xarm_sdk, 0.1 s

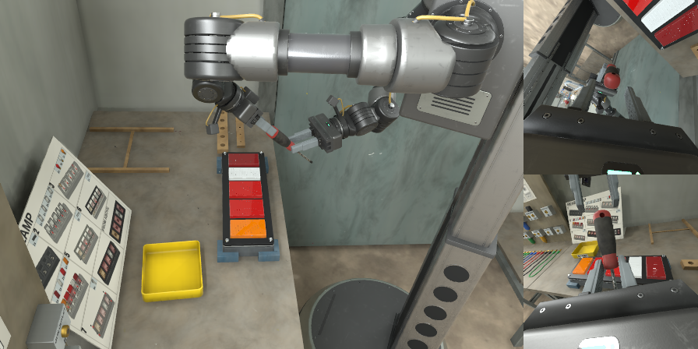R 382 33 186, 69 69 -20, 71 -71 0, 27. L 443 95 268, -50 -49 -71, 78 -62 -11, 52. Base. Camera 94 1015 967, 27 -70 -66, -91 -40 6
right.set_servo_cartesian([382.4, 32.7, 185.7, -179.1, -78.2, 44.2])
right.set_gripper_position(205)
left.set_servo_cartesian([443.2, 94.8, 268.3, -171.3, 43.7, 57.5])
left.set_gripper_position(402)
base.move(0.0, 0.0, 0.0)

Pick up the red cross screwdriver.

right.set_servo_cartesian([382.3, 32.6, 185.9, -179.1, -78.2, 44.2])
right.set_gripper_position(109)
left.set_servo_cartesian([434.6, 86.1, 251.6, -170.2, 43.8, 58.7])
